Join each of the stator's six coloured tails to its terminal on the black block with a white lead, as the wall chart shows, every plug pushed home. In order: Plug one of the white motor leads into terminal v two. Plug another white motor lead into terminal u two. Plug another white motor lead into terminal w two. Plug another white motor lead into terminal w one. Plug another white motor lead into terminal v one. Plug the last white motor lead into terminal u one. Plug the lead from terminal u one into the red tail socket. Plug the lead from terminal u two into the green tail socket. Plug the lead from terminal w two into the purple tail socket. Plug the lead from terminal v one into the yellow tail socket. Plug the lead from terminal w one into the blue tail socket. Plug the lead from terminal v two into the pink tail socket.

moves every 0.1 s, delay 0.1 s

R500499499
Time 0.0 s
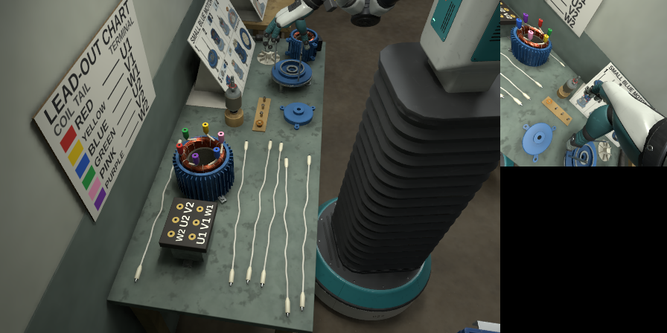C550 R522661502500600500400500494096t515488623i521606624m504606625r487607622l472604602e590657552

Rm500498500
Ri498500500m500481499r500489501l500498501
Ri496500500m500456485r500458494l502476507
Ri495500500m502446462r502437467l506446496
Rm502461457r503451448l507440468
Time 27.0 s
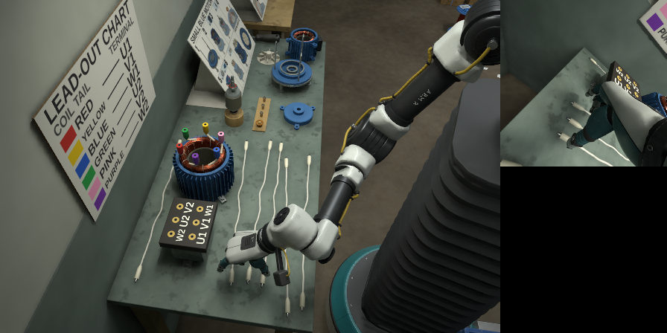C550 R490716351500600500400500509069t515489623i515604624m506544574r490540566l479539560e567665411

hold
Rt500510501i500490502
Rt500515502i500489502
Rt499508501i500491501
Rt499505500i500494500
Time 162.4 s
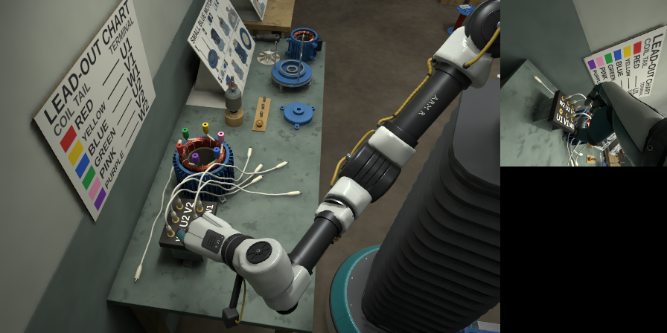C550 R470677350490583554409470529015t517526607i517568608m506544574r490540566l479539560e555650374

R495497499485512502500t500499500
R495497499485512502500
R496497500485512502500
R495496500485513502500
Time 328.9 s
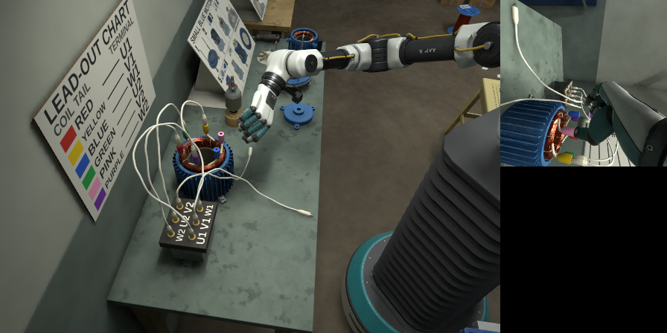C550 R489679427425560473523485404013t517527607i517567608m506543574r490540566l479539559e589663495

R521516485500501482500
R520515485500502482500
R519515485500503482500
R520514485500503482500
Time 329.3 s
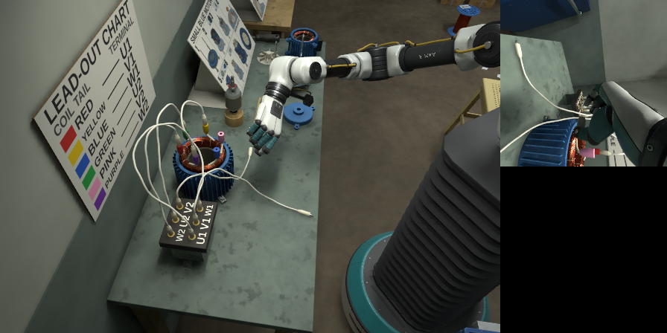C550 R497686421441576474517480404013t517527607i517567608m506543574r490540566l479539559e589668490

R520514484501503482500
R520514484501504482500
R520514484502505483500
R521514484502505483500
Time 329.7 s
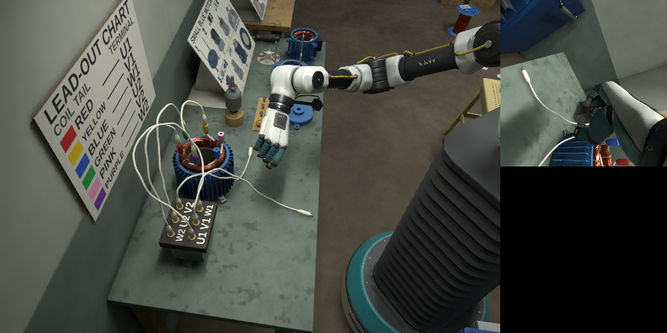C550 R505693415461589476507477403013t517527607i517567608m506543574r490540566l479539559e589675483

R522514484502505483500
R522514484502505482500
R522514484502506482500
R522514485503506483500
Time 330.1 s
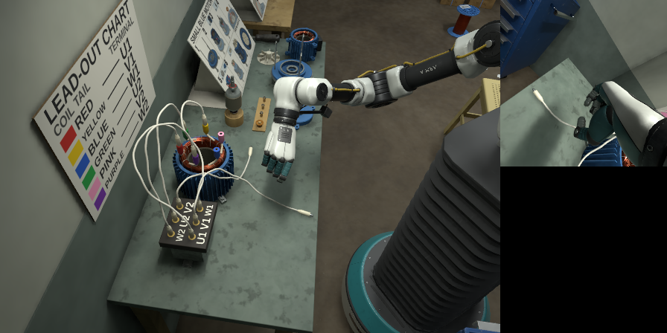C550 R514700409481596481495480402013t517527607i517567608m506543574r490540566l479539559e590681475

R522515485503506483500
R521515485504506484500
R521515485504506484500
R521515485504506484500
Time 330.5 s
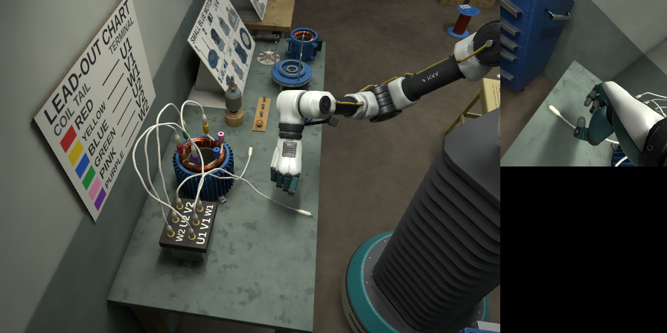C550 R523706404503599485483486402013t517527607i517567608m506543574r490540566l479539559e592686466

R521516486504506485500
R516520489503505489500
R510524493502503494500
R504523498
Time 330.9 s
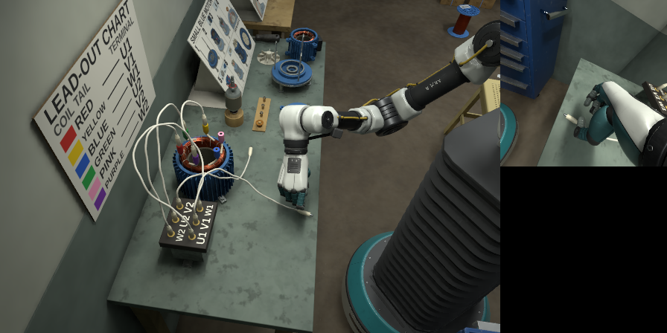C550 R531714399521597489473495404013t517527607i517567608m506543574r490540566l479539559e595690457

R502520499500500499500
R502513500
R502507500
R502502500
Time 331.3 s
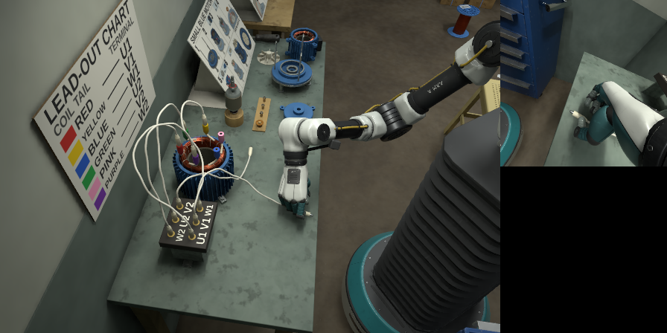C550 R532722398524596490472497404013t517527607i517567608m506543574r490540566l479539559e597692455

hold
R501499499
hold
hold
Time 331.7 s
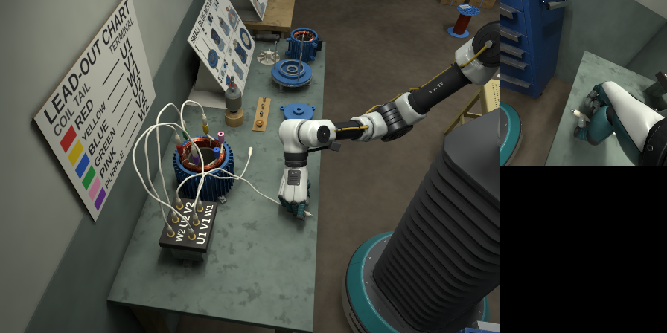C550 R532723398524597490472497404013t517527607i517567608m506543574r490540566l479539559e598692455

hold
hold
R501498501
hold
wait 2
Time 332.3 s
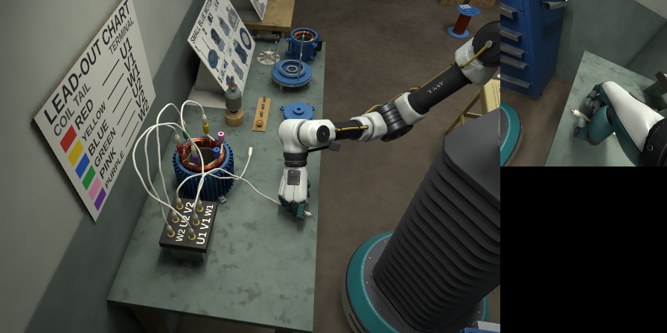C550 R532723398524597490472496404013t517527607i517567608m506543574r490540566l479539559e598692455

R501501500500501500500
R501503500500502500500
R501506500500502500500
R501507500500502501500
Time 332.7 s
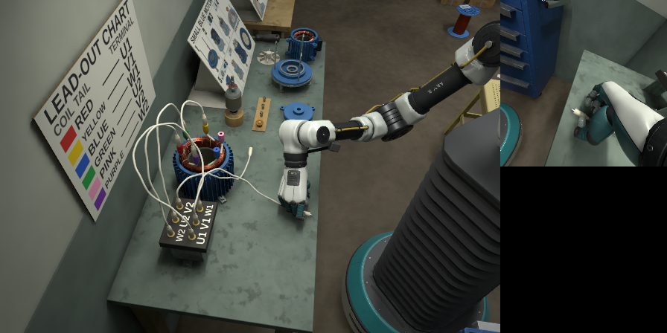C550 R532724399524597489471496404013t517527607i517567608m506543574r490540566l479539559e598693456

R501507500
R501506500
R501504500
R501503500
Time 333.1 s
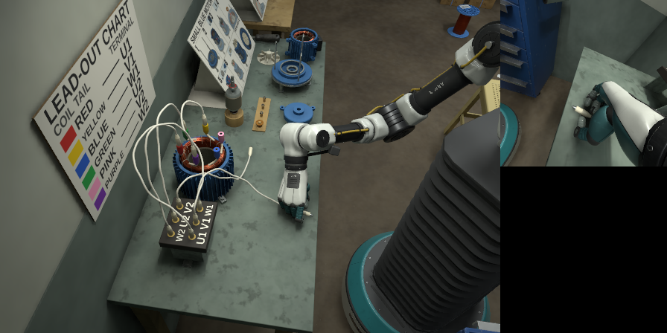C550 R532728399523597489469496405013t517527607i517567608m506543574r490540566l479539559e599693455

R501502500
R501501500
Rt500499500
Rt500504500i501495500
hold
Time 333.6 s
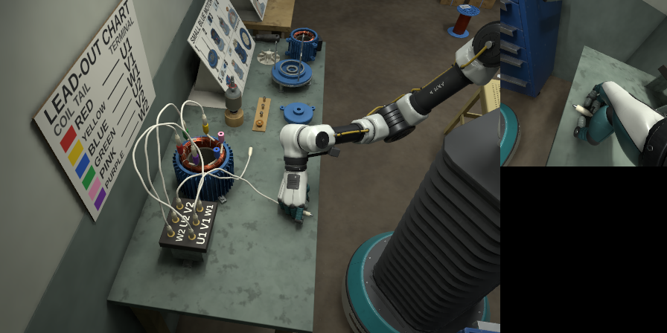C550 R532729399523597489469496405012t518528606i517567608m506543574r490540566l479539559e600693455

Ri500495500
Rt500502500i500495500
Rt499502500i500495500
Rt500502500i501495500
